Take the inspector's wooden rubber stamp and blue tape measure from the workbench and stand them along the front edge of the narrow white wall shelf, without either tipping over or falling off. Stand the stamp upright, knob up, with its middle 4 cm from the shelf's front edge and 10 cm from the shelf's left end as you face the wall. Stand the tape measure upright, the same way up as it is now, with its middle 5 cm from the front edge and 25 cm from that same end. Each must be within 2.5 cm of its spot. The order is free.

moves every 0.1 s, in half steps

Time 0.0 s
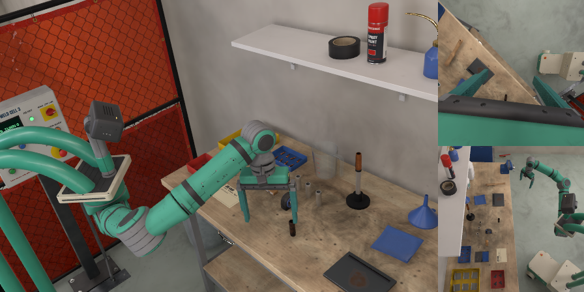C532 R504715483502600497403502524128e420683455

hold
R501506508498494496500
R505514522495486493495
R507522536491478489500
R509526546489472485497
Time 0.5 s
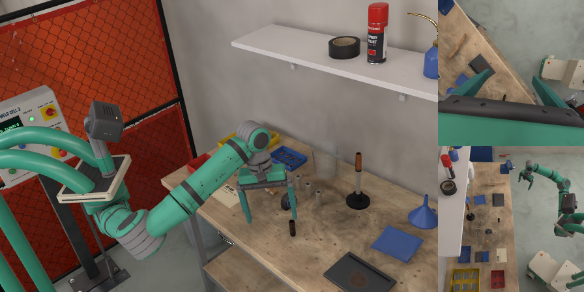C532 R505718489509599493401510511120e420684454

R508528549489470485500e491512489
R510530548489470485497e493510490
R510530548488470483500e496514491
R510528550490468482497e500518489
R511528552491468484500e503520492
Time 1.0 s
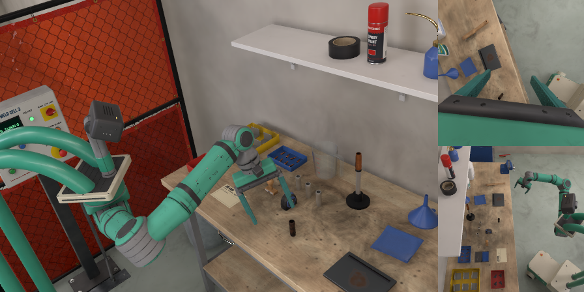C532 R508726502527595488405525480114e419688451

R510528550489470485496e506518493
R509530553488470483500e506518493
R509530553488468483497e506520493
R509528553489468485500e508520494
R509528553489470485497e509522496
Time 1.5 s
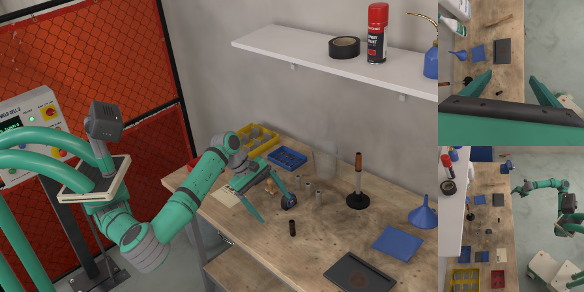C532 R510734517545588488420534451104e421693450

R509528553490470482500e509522496
R509528553490468482497
R507526553489468485500
R508528555489468485497
R508528555488468483500
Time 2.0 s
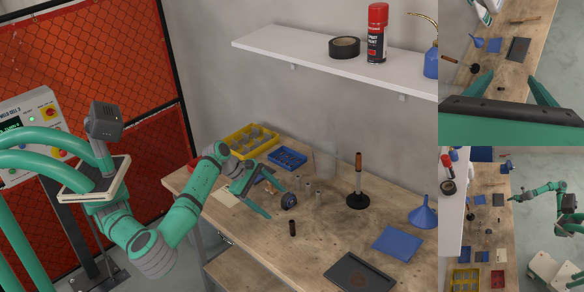C532 R512742532561579496444539427098e424699449

R508528555488470483497e513520501
R508528555489470485500e514518503
R508528555489468485497
R508528555488468483500
R506526556490470482497
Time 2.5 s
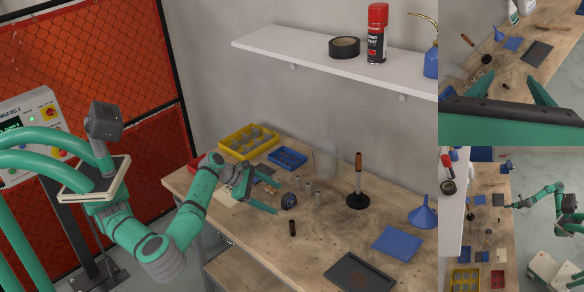C532 R514750547572569507475536410089e429705450

R506526556490470482500
R506528556489468485497
R506528556489468485500
R505528557488468483497
R505528557488468483500
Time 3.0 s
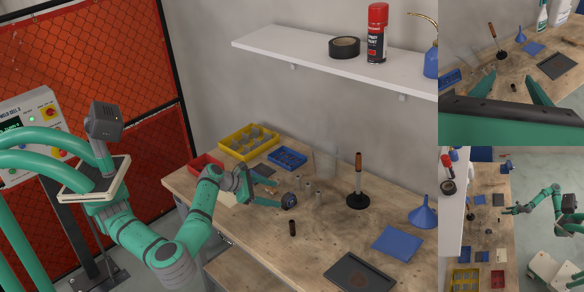C532 R515757562578559523508528404083e434714452

R504526555488470483497
R504524550489470485500
R502522547489468485497e504522500
R502522540490468482500e498520496
R501520539490468482495e498520494
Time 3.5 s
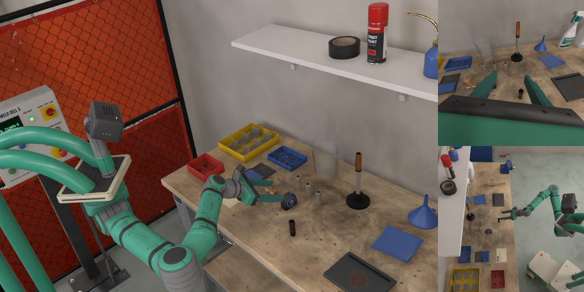C532 R515764575577549540539514409072e437721453

R500520537489470485500
R500524537489470485500
R502534547491472484500
R503548559495478487500
R504564566498488490500
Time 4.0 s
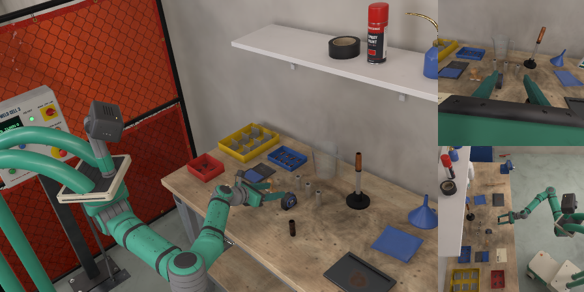C532 R516774589572543555560500420072e441729455

R505574568503496492500
R505572559504500494500
R502562547505500496500
R501548532
R500532522501500497500
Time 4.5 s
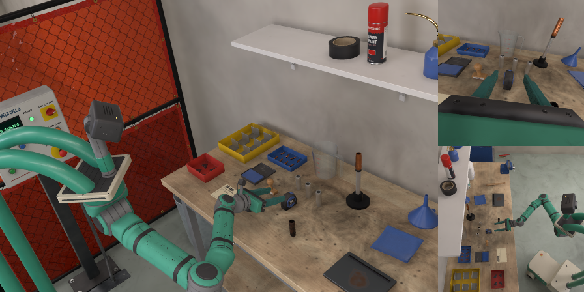C532 R516791602573538556561500421072e449753466

R500518511
hold
hold
hold
hold
R509510507
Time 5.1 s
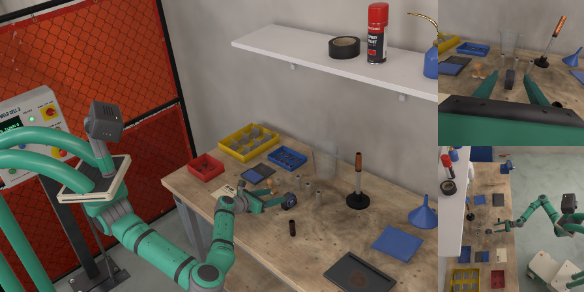C532 R517792603574538556561499421072e449756467

R521524515e505528517
R535542526e513542529
R546556532502500499497e517544540
R549558534500500500507e518540542
R546552532500500500491e518536542
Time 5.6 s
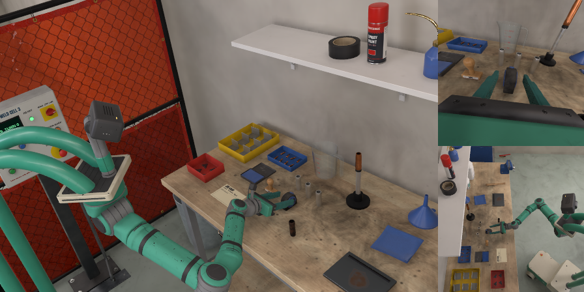C532 R528805611573538557561500421069e452766476

R540538528
R532528523500500500495
R522516517
R515510511
R509504505
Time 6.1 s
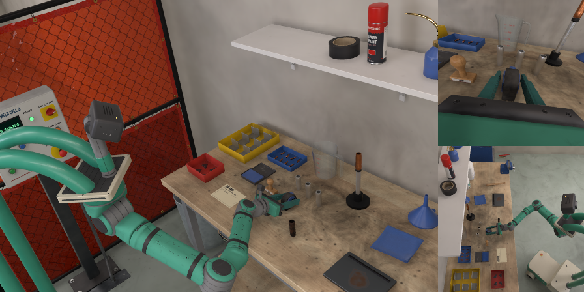C532 R534811616573538557561500421056e456770483

hold
hold
R500500500500500500460
R500500500500500500460
R500500500500500500460
R500500500500500500469
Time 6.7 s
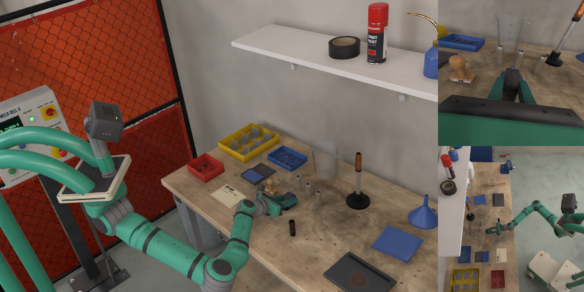C532 R535811616573538557561500421032e456770484

hold
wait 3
R500480500
R500458500
R499428503
R498402505
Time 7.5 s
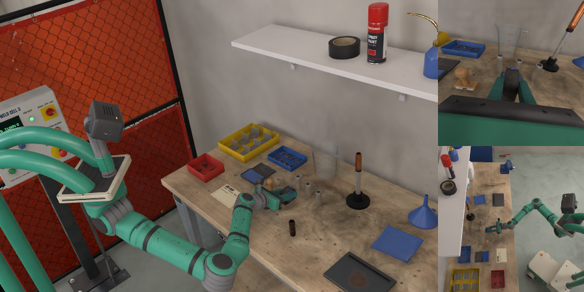C532 R534800616573538557561500421032e458763483

R497390508
R497388512
R495388519e520420511
R492390523e518422516
R490392528e518418521
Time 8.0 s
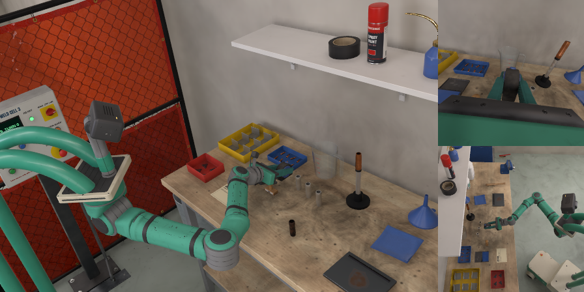C532 R533770621573538556561500421032e464739485

R492394532e515416526
R491394534e513416531
R489394535e510416533
R489394535
R490394537
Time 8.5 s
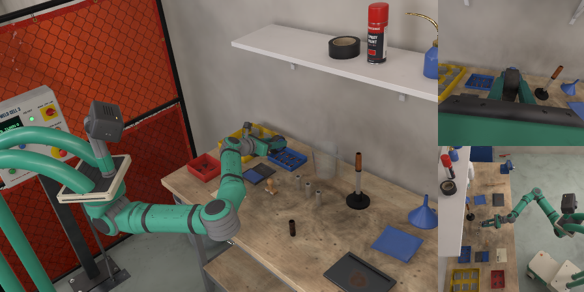C532 R530741631573538557561500421032e467716493

R490394537
R489394535
R489394535
R490394537e499452539
R490394537e508480544
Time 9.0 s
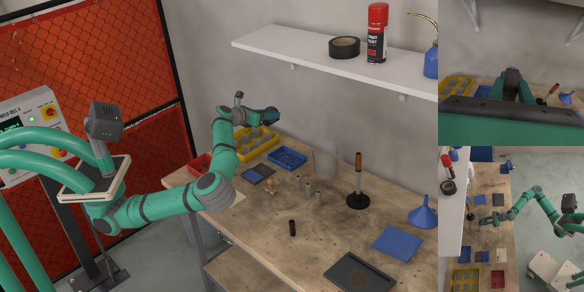C532 R526712641573538556561500421032e466697503

R491394534e515496550
R491394534e511488552
R489394535e512488558
R489394535e507480562
R490396537e507482569
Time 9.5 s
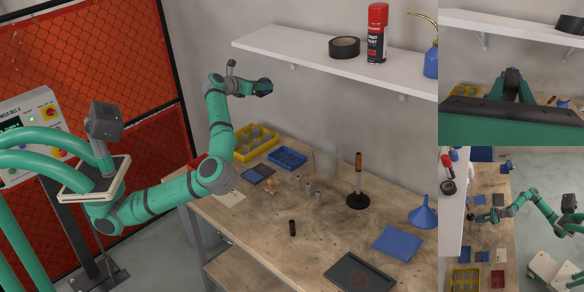C532 R523683650573538557561500421032e468694518

R489392535e507488577
R490396537e505488583
R495396539e499484590
R502398545501502497500e487468588
R516404552e482466595
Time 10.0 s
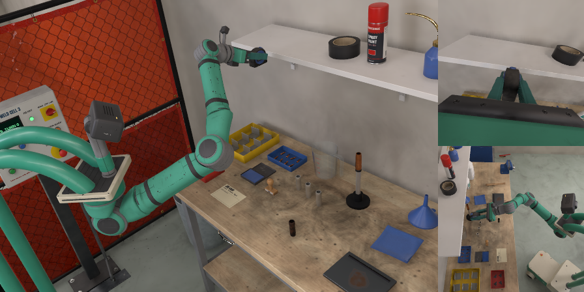C532 R522655661573538556561500421032e467688542

R529414559e477470605
R552438567
R567458571
R577482569
R576500561
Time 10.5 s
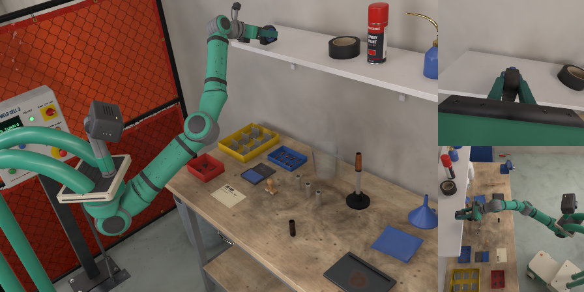C532 R537644680573539556561500421032e457680571

R563518545
R546530531
R529530516
R515522509
R505510502
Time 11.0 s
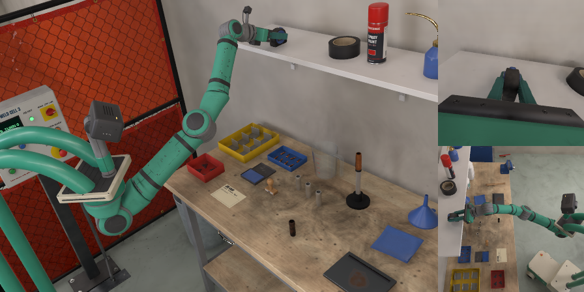C532 R546650687574537556561500421032e454683581

hold
hold
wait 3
R499504498
R499510498
R502512499
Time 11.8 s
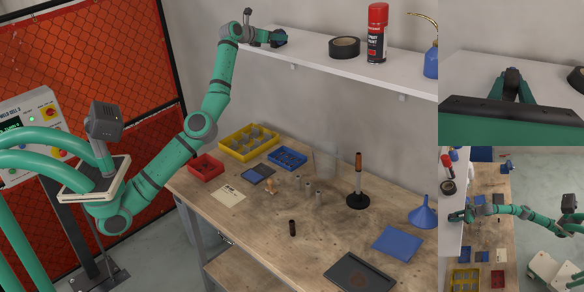C532 R546652687574537556561500421032e456684579

R501508502
R500506500
hold
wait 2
R500498500
hold
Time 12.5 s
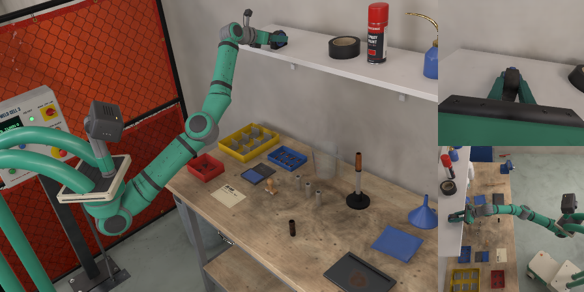C532 R546653687574538556561500421032e456685579

hold
hold
R500500500500500500532
hold
hold
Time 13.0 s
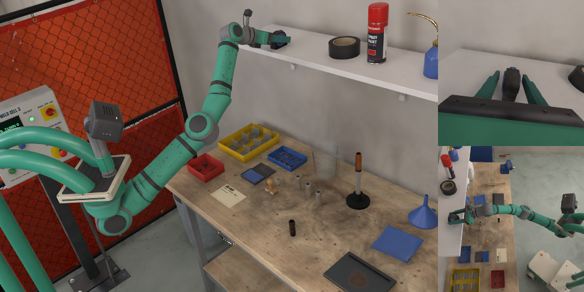C532 R546653687574537556561500421064e456685579

hold
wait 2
R486500488
R470498476
R449492457
R426488449
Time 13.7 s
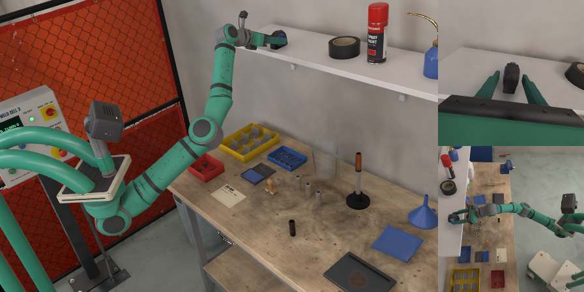C532 R540653682574537556561500420064e461687571

R417490437
R416500436
R422522435
R431548440499498503504
R450572449e523542427
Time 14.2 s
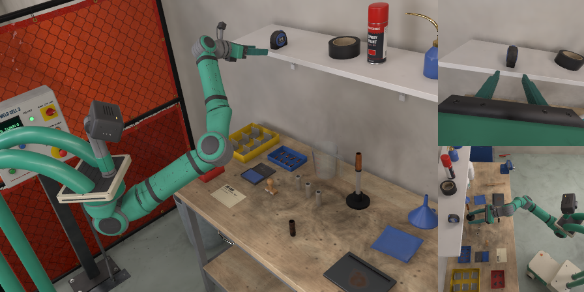C532 R519656664574536557561500421068e468692549

R466590460
R479602470499498503497
R487606475500498500500
R492608477
R492608477
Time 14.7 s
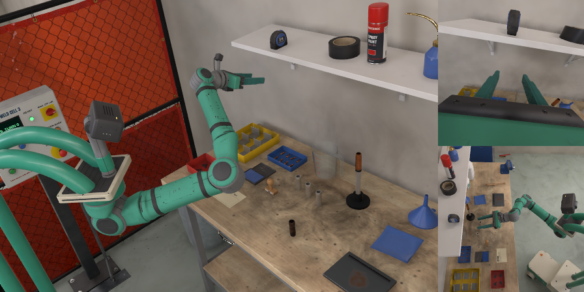C532 R513683656574536558562500421065e474709534

R492606475
R491606478
R491604478500498500506
R491604478
R492606475500498500497
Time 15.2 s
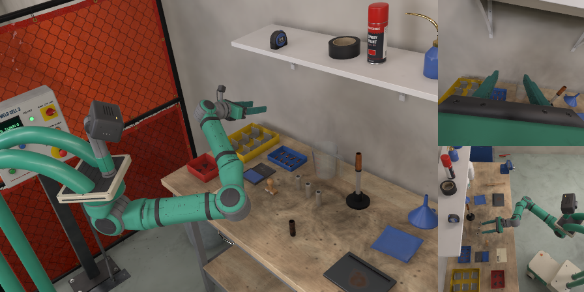C532 R511712649573535558562500422071e476730523

R491606478
R492604475
R492604477
R492606477
R489606479500498500500
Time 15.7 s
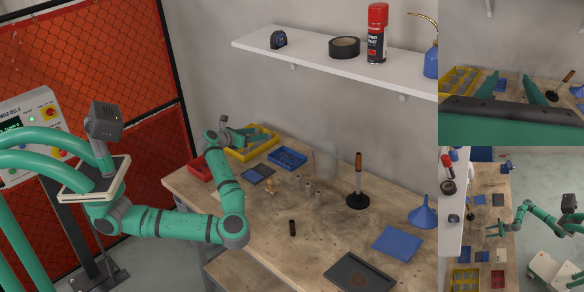C532 R508741643573535559563500422068e473751512

R490604476502498499500
R490604476502498499505e462590462
R488604477501500497500e457592464
R486602478501500497497e450588465
R486602478503500497500
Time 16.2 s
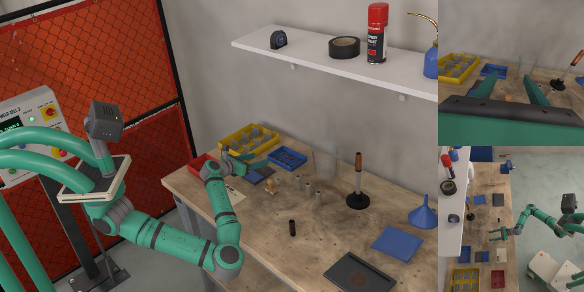C532 R505769636573532560564500423070e462775501

R484598478505500496500
R486584482503500497500
R489568485503500497500
R491548489
R493530494
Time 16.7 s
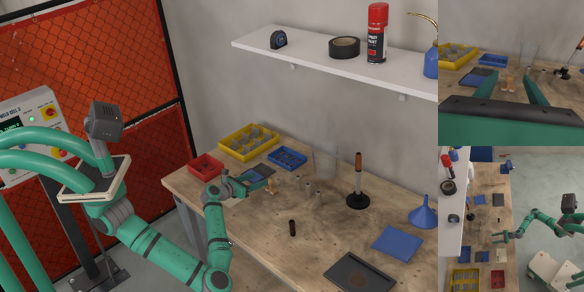C532 R502789632574528561564500423070e448793494

R498514496500500500500
hold
hold
hold
hold
R509508507
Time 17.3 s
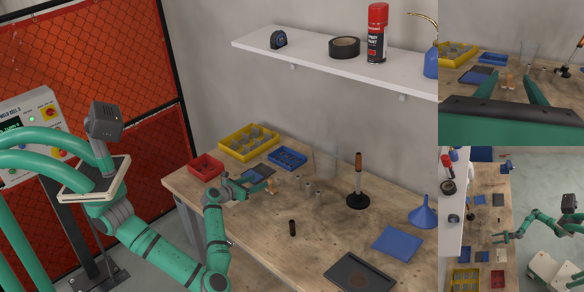C532 R502792631574528561564500423070e447794493

R520516516
R533528527
R543538536500500500496
R546540537e507516536
R543536534500500500489
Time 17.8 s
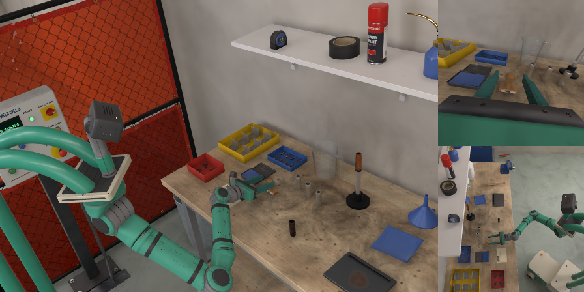C532 R511800639574528561564500423066e449796500

R537528530
R530520524500500500497
R520514516
R513508510
hold
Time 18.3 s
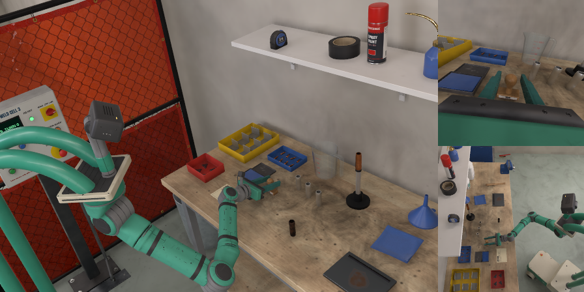C532 R518805645574528561564500423054e451797506

hold
R502500499500500500460
R502500499500500500460
R500500500500500500470
hold
hold
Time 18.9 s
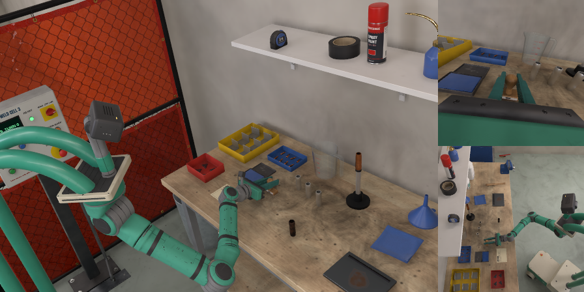C532 R518805645574528561564500423029e451797506

hold
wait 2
R500482500
R500458500
R500428500
R498406505
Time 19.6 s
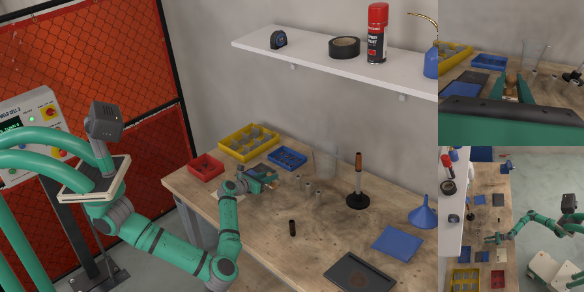C532 R518794645574528561564500423029e455792506

R498394510
R495390513e540438518
R491390519
R490392524
R489394526501498497500
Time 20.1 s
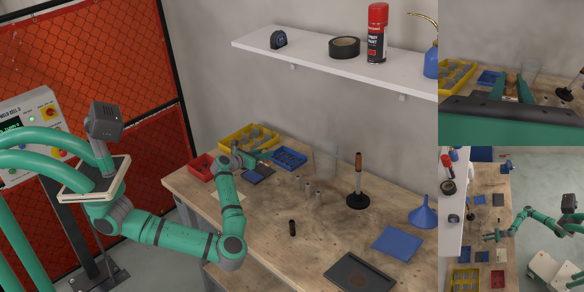C532 R516764650574528561564500423029e466773512

R487394531
R486394534
R486396534
R486396534500498500500
R485396537
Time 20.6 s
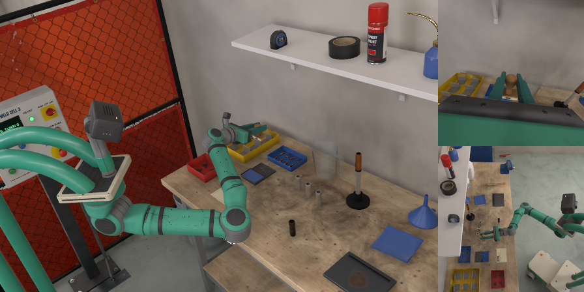C532 R512736659573528563565500424029e475752524

R486396534
R484396535
R484396535500498500500
R484396535
R486394534e500430550
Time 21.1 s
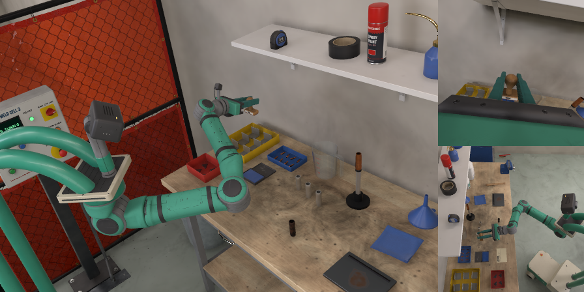C532 R507707669572528563566500425029e477730537

R487396536
R486396534502498499500
R484394535
R484394535
R484396535
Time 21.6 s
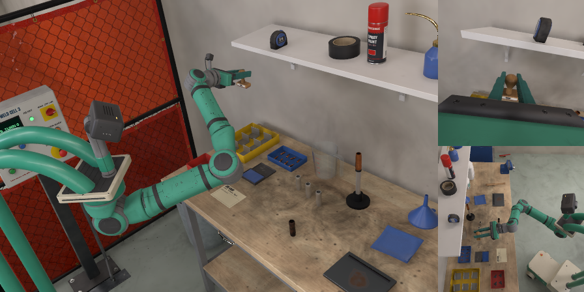C532 R504681678572528564567500425029e474710551

R486396534
R487396536499498498500
R490396537
R493398540502498499500
R504404550
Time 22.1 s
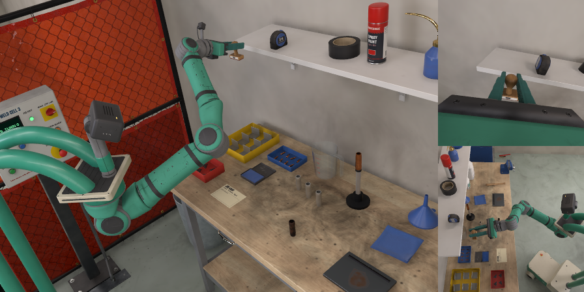C532 R500650689571528565568500426029e464691565

R519412559e453458583
R538432569e450478597
R556456576
R569484575
R569504566
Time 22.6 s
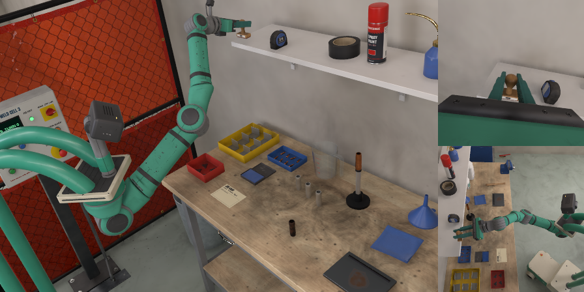C532 R511638707570529565568500427029e449682589

R558526549
R539538536
R526536520
R513528510
hold
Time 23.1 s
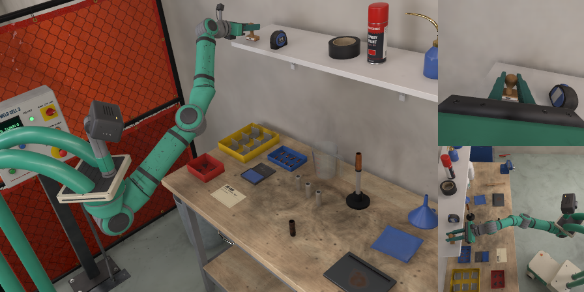C532 R521646716571527565568500426029e446685596

hold
hold
R500502500
hold
hold
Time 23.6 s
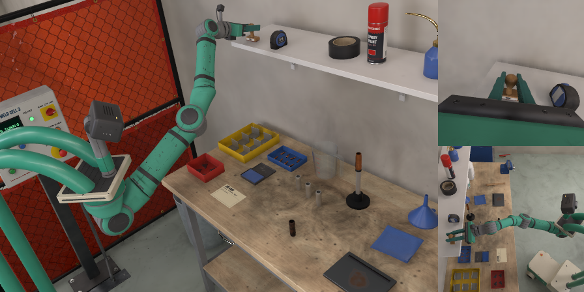C532 R521646716571527565568500426029e446686596

R500504500
R500510500
R502510499
R500506500
hold
R500504500
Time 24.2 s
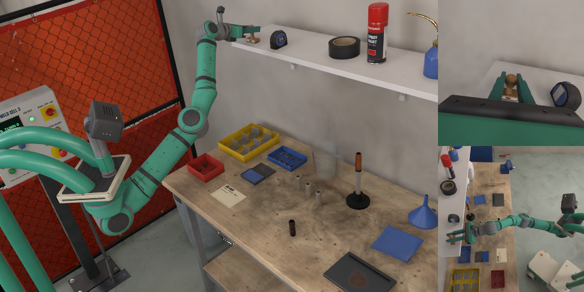C532 R520648716571527565568500426029e447687596

hold
hold
R500500500
hold
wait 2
R500500500500500500533
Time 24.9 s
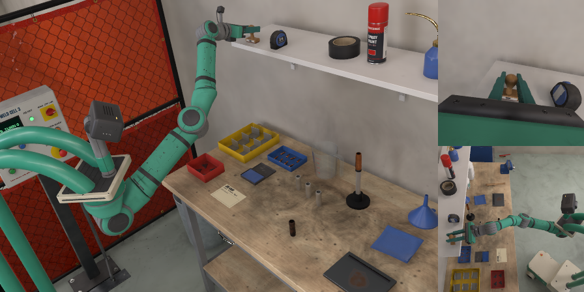C532 R520648716571527565568500426030e447687596

hold
hold
hold
hold
R492500492
R484500483
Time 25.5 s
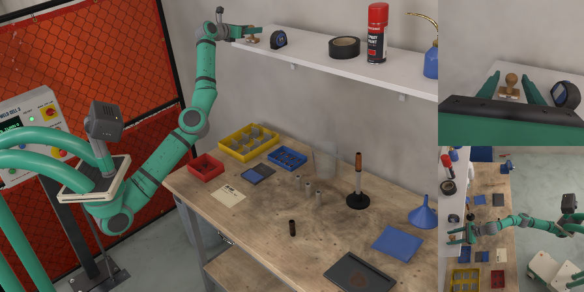C532 R519648715571527565568500426062e448687595

R468496466
R450492454
R441490447
R439490450
R447490453
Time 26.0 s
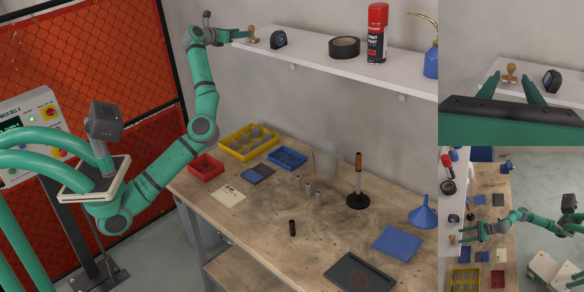C532 R505645702571527565568500426062e457689582

R458492462
R469496474
R480496483
R490498491
hold
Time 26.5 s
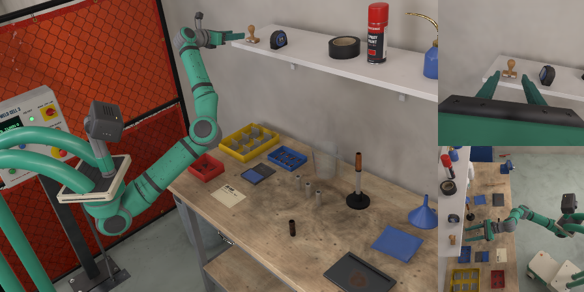C532 R500644696571527565568500426062e459689577

hold
hold
hold
hold
hold
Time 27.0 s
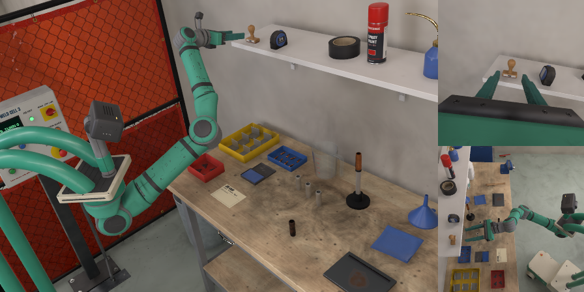C532 R499645696571527565568500426062e459689577

hold
hold
hold
hold
hold
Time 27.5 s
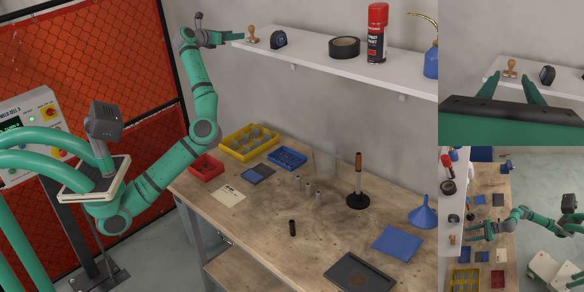C532 R499645696571527565568500426062e459689577

done
